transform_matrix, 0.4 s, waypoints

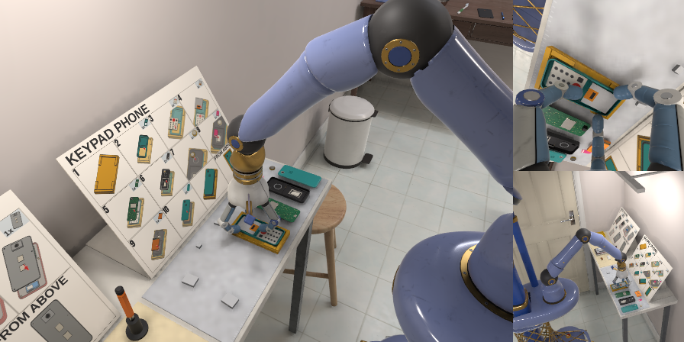R 554 29 822, 1 0 -100, 100 3 1, 50, tips 0 -33 135, 29 15 134, -29 16 135. Base. Camera 264 512 1467, 37 -66 -65, -88 -48 -1
matrix: -0.025 1.000 0.005 0.554 1.000 0.025 -0.002 0.029 -0.003 0.005 -1.000 0.822; gripper: 0.050; thumb: 0.000 -0.033 0.135; index: 0.029 0.015 0.134; middle: -0.029 0.016 0.135
base: 0.000 0.000 0.000

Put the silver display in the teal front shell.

matrix: -0.025 1.000 0.003 0.553 1.000 0.025 -0.002 0.028 -0.003 0.003 -1.000 0.824; gripper: 0.055; thumb: 0.000 -0.034 0.135; index: 0.032 0.018 0.136; middle: -0.032 0.018 0.137
